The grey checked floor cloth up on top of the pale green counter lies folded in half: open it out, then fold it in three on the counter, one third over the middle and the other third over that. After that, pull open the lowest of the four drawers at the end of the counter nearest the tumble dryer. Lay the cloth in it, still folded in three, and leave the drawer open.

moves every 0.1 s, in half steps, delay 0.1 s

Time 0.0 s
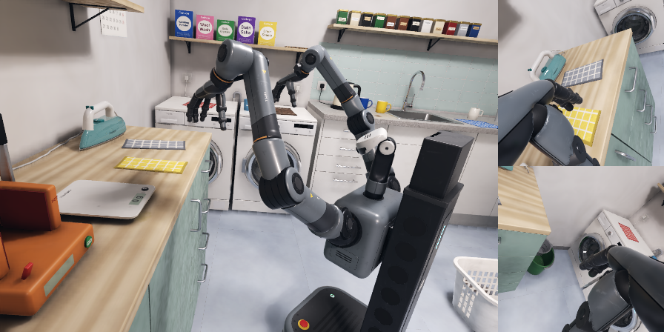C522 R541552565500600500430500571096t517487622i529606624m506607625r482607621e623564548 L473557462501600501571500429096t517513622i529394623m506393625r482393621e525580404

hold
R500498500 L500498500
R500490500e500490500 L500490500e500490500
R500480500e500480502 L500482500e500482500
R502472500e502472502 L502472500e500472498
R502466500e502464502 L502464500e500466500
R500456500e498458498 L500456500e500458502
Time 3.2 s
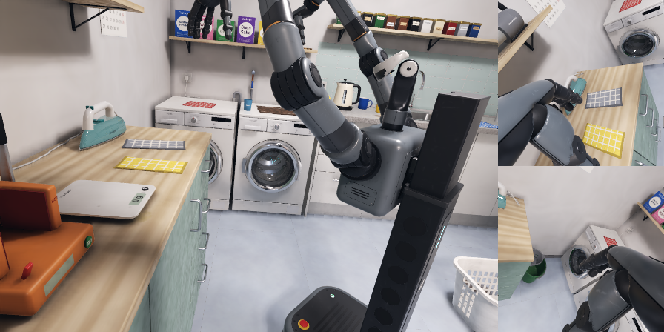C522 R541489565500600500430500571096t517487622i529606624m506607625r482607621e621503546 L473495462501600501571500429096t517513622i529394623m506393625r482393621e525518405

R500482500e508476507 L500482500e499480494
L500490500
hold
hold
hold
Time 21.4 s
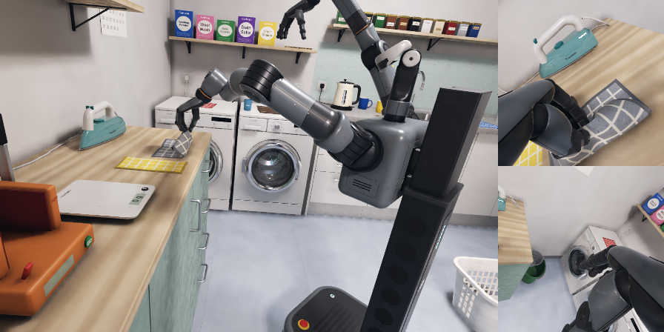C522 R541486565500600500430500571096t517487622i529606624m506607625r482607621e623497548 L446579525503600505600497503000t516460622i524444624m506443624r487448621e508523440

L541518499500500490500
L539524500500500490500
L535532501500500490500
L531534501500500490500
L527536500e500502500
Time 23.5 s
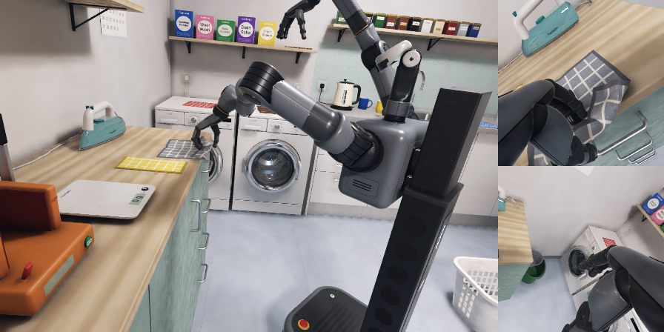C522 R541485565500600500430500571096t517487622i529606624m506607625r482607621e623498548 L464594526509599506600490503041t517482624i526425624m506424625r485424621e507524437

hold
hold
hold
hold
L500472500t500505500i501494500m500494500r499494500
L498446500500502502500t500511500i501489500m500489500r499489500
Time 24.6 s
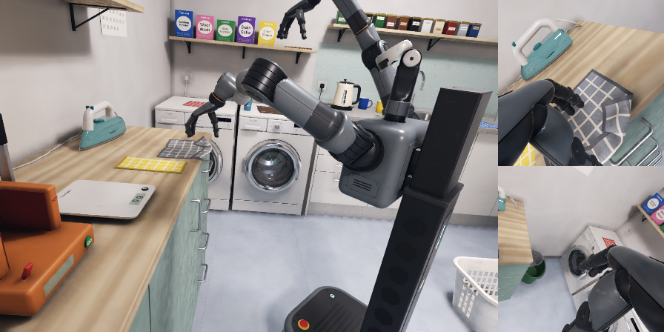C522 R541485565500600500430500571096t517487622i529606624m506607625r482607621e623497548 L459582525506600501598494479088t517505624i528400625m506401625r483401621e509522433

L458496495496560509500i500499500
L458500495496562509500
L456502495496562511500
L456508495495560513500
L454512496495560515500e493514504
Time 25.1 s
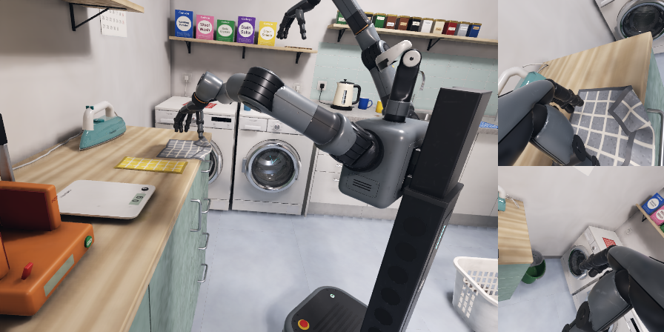C522 R541485565500600500430500571096t517487622i529606624m506607625r482607621e623497548 L447582523496600496570500429093t517508623i529399625m506398625r483399621e507526427

L454518496495560515500
L452520496496560517500
L450524497496560517500
L454522496495556515500
L473516498496536511500
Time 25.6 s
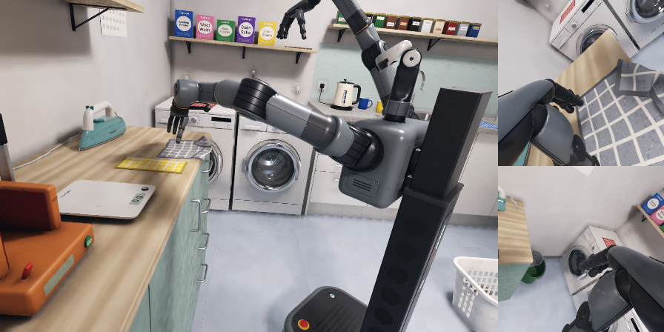C522 R541485565500600500430500571096t517487622i529606624m506607625r482607621e623497548 L433588522479598498521503402093t517508623i529399625m506398625r483399621e503533431

hold
hold
hold
hold
L498500500
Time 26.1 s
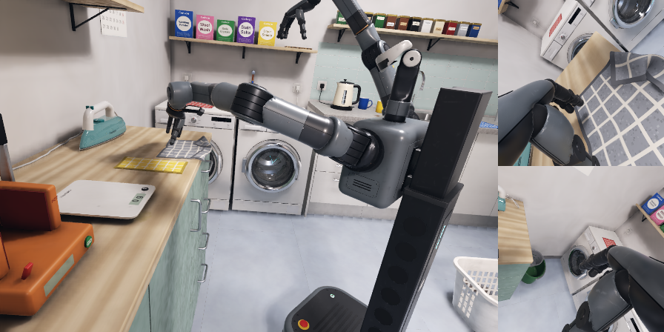C522 R541485565500600500430500571096t517487622i529606624m506607625r482607621e623497548 L431589522475597500510502401093t517508623i529399625m506398625r483399621e502536433

L500510498502498500500
L505530497504496499500
L507540494504496499500
L503534497e500500498
L500522500e499500504
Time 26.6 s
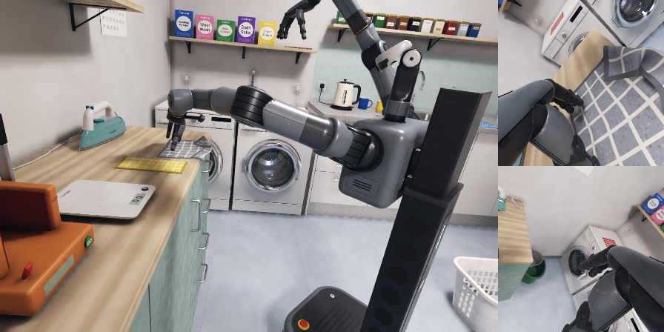C522 R541485565500600500430500571096t517487622i529606624m506607625r482607621e623497548 L431595522476597501513504401093t517508623i529399625m506398625r483399621e502538431

L500508502
hold
hold
L520508500t502501500i500497499m500497500r500497500
L541508499t502502500i500496499r500496500
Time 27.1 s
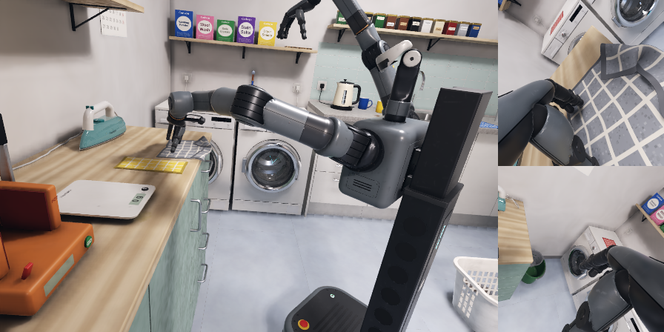C522 R541485565500600500430500571096t517487622i529606624m506607625r482607621e623497548 L432596522475597501513505401094t515509623i529398625m506398625r483399621e502537431

L551508499500502498500m500497500
L551506499i500498499
L549506501500502498500
L549506501t504500501
L549506501500504500500
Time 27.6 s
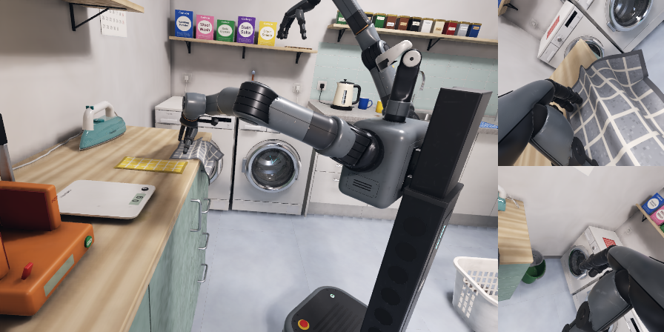C522 R541485565500600500430500571096t517487622i529606624m506607625r482607621e623497548 L445596522476597501511504401096t515512622i529395623m506395625r482395621e504535424

L547506500t504499501
L531506499
L512506499502500498500t503498501i500500501
Lt503497501
Li500501501
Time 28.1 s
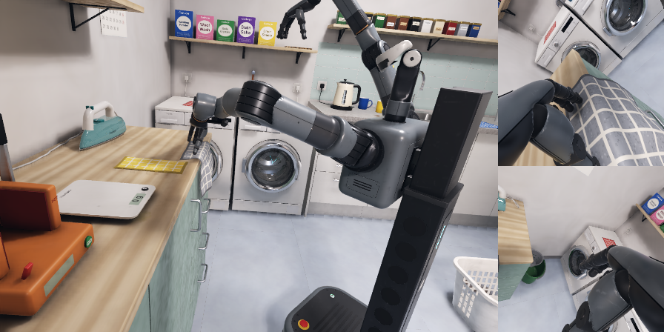C522 R541485565500600500430500571096t517487622i529606624m506607625r482607621e623497548 L453596523476597502510504401096t517513622i529394623m506395625r482395621e505534420

hold
Lt503496502
hold
Li500501501
hold
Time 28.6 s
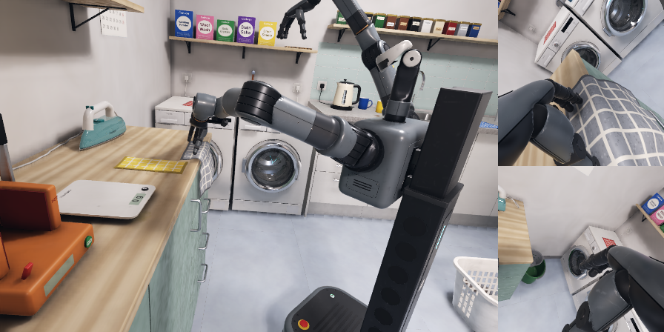C522 R541485565500600500430500571096t517487622i529606624m506607625r482607621e623497548 L453596522476597502510504401096t517512622i529395624m506395625r482395621e505534420

L494506499t503495502
L473506500500500502500
L449506499e493504522
L436508498500502502500e492506528
L434508498501502504500t499496501i500498499
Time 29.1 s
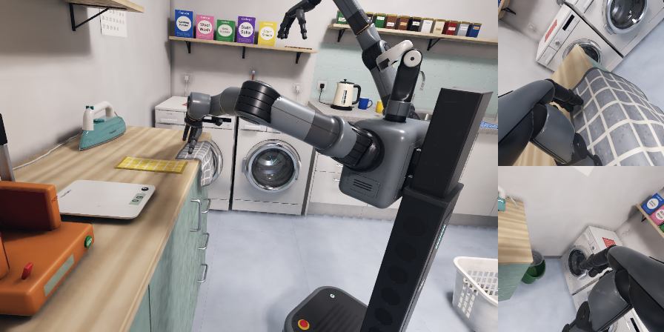C522 R541485565500600500430500571096t517487622i529606624m506607625r482607621e623497548 L446596522475597501509504401096t520510623i529398625m506395625r482395621e505534423

L436508498i500497499
L436508496501502504500t498497500
L438508495501502506500
L438508497502500508500i500498499
L440506497t499498500
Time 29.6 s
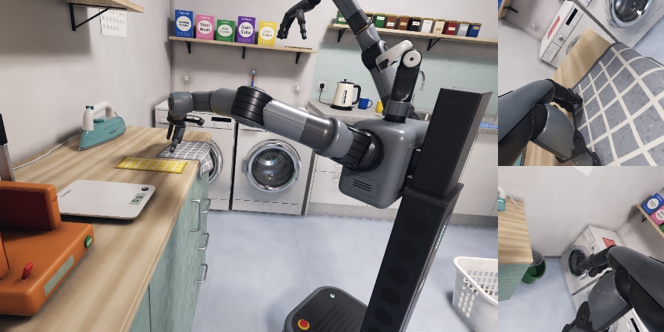C522 R541485565500600500430500571096t517487622i529606624m506607625r482607621e623498548 L429596522471596502508504400096t518510622i529395624m506395625r482395621e502538431

L442506498501500506500t499500500
L444506498499500506500t499502499
L451506499499500506500t499505498
L459506499t499505498
L467506499t500501501
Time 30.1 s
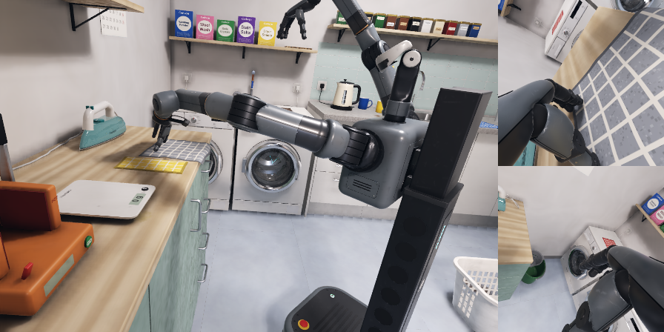C522 R541485565500600500430500571096t517487622i529606623m506607625r482607621e623498548 L415596521467594503508505400096t517512621i529397624m506395625r482395621e500544441

L479506498498500502500i500497499
Lt501498502
Lt501497501i500497499
Lt501496501
hold
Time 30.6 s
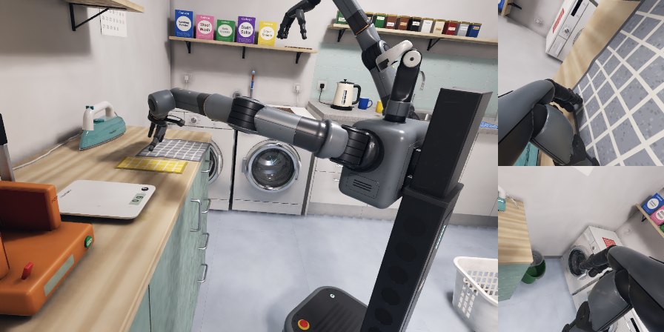C522 R541485565500600500430500571096t517487622i529606624m506607625r482607621e623498548 L412596521466594502508505400096t516513622i529395624m506395625r482395621e499546445

L496506499500498500500
L494506499500496500500t501496502
L493506497500494500500
L493506497t501496501i500501500
L495506497502498500500
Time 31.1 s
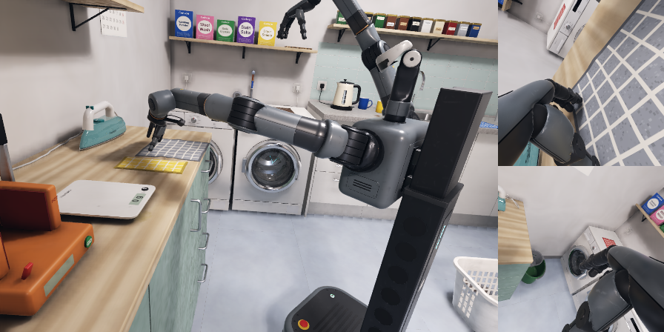C522 R541485565500600500430500571096t517487622i529606624m506607625r482607621e623498548 L411596521466594501511505401096t517511622i529394623m506395625r482395621e500546445

Li500501500
L498506498
Lt501499500
Lt501501499
Lt501504498
L500498500t500505498i500496499e504490501
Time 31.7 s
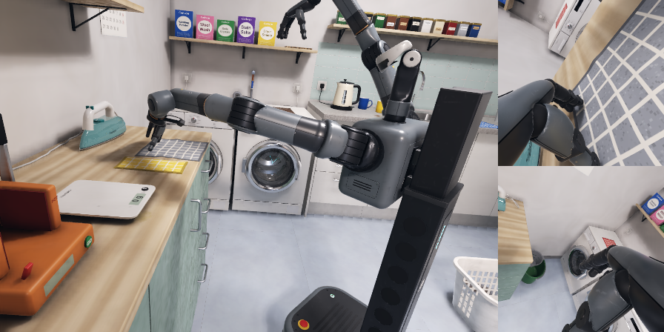C522 R541485565500600500430500571096t517487622i529606624m506607625r482607621e623498548 L411596521466594501512506401096t517511621i529398625m506395625r482395621e499546445

L502490498
L503480497498498500500t500500501
L507474496t500497503i500499500
L513470495500496500500
L515470495500494500500
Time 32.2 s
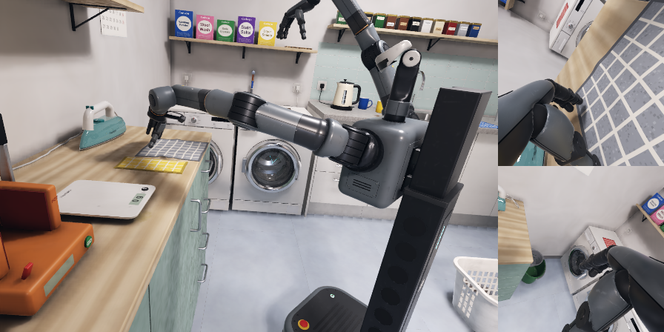C522 R541485565500600500430500571096t517487622i529606624m506607625r482607621e623497548 L412592520466594500513505401096t517512622i529395624m506395625r482395621e500543444

L511480495
hold
L500500500
hold
Rt500502501i500498501m500497500r500497500 L504498499502498500500t499495501i500505501m500502500r500502500
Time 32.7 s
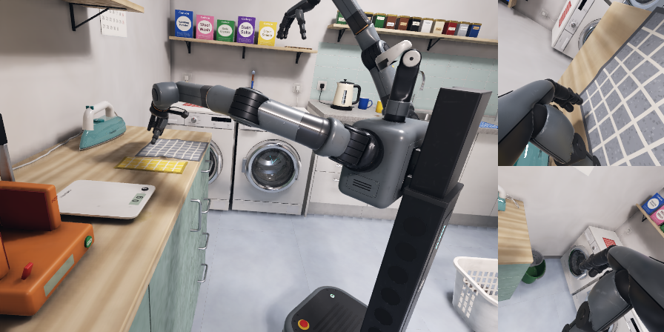C522 R541485565500600500430500571096t517487622i529606624m506607625r482607621e623497548 L413589519466594500515505401096t517511622i529396624m506395625r482395621e501540440

Rt500508502i499492501m500492500r501492500 L528486490509484496500t499490501i499510501m500508500r501507500
Rt500511501i499489501m500488500r501488500 L555476478517470494500t500487501i499513500m500511500r501511500
Rt500510501i499489500m500488500r501489500 L571472470521462491500i499511500m500512500r501511500
Rt500512500i499489500m500488500r501488500 L579472470522458489500i499510500m500512500r501511500
Rt500512500i499488500m500488500r501488500 L584476473525456491500t500498499i499512500m500512500r501511500
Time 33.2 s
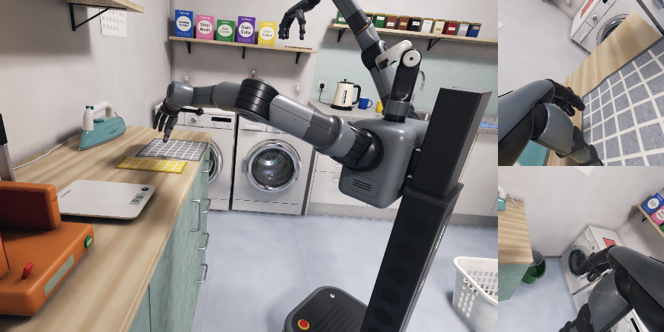C522 R541485565500600500430500571079t517499624i528593625m506594625r483594621e623497548 L425583515469595504538516409073t517498626i527410625m506407625r483406621e504533425

Rt500512500i499488500m500488500r501488500 L587482475527454494500t500512498i499511500m500512500r501511500
Rt500512500i499488500m500488500r501488500 L584488473528452498500i499510500m500512500r501511500
Rt500511500i500495500m500490500r501494500 L578498471526452509500t500496500i500499500m500499500r501506500
Rt500503500i500495500m500495500r500495500 L572508472524454517500t500497500i500502500m500502500r500502500
Rt500502500i500497500m500497500r500497500 L570514474525454521500t500492500i500502500m500503500r500504500
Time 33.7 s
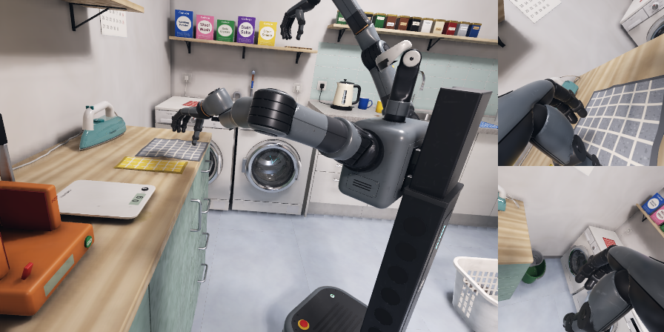C522 R541485565500600500430500571045t517516624i526578625m506577625r485578621e623497548 L447580507463592514571537440065t517502624i526422625m506420625r485421621e513535402

Rt500498500i500499500m500499500 L568516473526452523500t500492499
Rt500504500i500498500m500498500r500498500 L562518474525452521500t500491500
Rt500502500m500499500 L552524476523456520500t500490500
Rt500504500i500497500m500499500 L531536481512466516500t500489500m500501500
Rt500509498i500494499m500497499 L511548483503478512500t500494500
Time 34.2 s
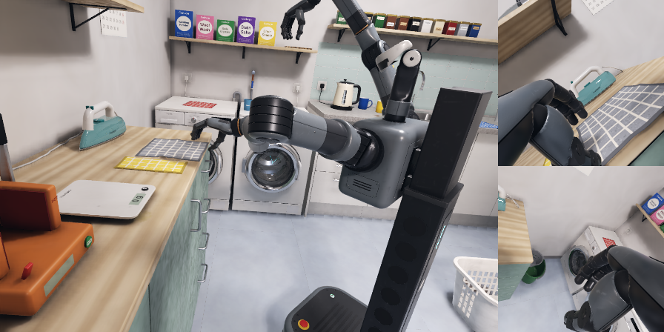C522 R541485565500600500430500571041t517518624i526575625m506575625r485575621e623497548 L463584501440579514577562483049t517491624i526425625m506425625r485425621e512539401

Rt500501500i500501500m500501500 L499554486500482508500t500495499i500504499m500502499
Ri500502500m500501500 L495550489499484506500i500500499m500500499
L496530493499492504500t500497500i500501500m500501500
Ri500501500 L500510498t500492499i500503500m500501500e497498513
Lt500498500i500500501m500500501
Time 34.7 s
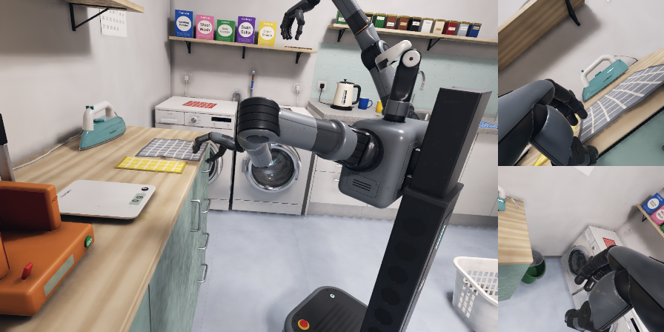C522 R541486565500600500430500571039t517520624i526575625m506575624r485575621e623497548 L463595498434574507574567493041t517483623i526426625m506426624r485425621e507541409

Lt499499500i500498500m500499500
Li500497500
R496502499
R489504498497502505500
R480508494493502508500
